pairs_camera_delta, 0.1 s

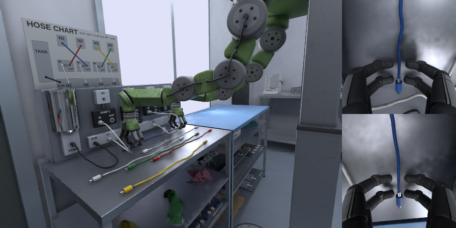R 47 100 1165, 8 98 20, -68 -9 72, 22, tips 19 -20 130, 18 18 130, -18 18 131, -18 -18 131. L -198 168 868, 4 99 16, 86 5 -51, 21, tips 19 19 131, 18 -18 131, -18 -18 131, -18 18 131. Base. Camera 1163, -5 -98 -18

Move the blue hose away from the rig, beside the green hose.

R: position x=+1 y=+5 z=+1 rotation rx=+0.0 ry=+0.0 rz=+0.1 grip=-3 thumb thumb_x=+0 thumb_y=+2 thumb_z=+0 index index_x=+0 index_y=-2 index_z=+0 middle middle_x=+0 middle_y=-2 middle_z=-1 ring ring_x=+0 ring_y=+2 ring_z=+0 | L: position x=+0 y=+5 z=+0 rotation rx=+0.1 ry=-0.1 rz=+0.2 grip=-1 thumb thumb_x=+0 thumb_y=+0 thumb_z=+0 index index_x=+0 index_y=+3 index_z=-1 middle middle_x=+0 middle_y=+3 middle_z=-1 ring ring_x=+0 ring_y=-3 ring_z=-1
